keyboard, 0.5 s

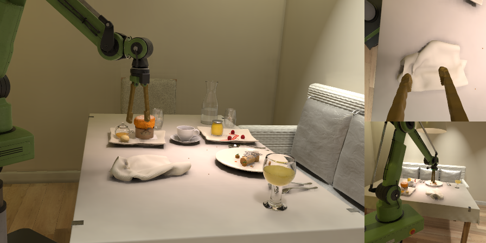R -145 307 1366, 0 100 0, 81 0 59, 58. Camera 499, 1 22 98, 100 -6 0

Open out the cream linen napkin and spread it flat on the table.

> a25 f31 w61 q17 x5
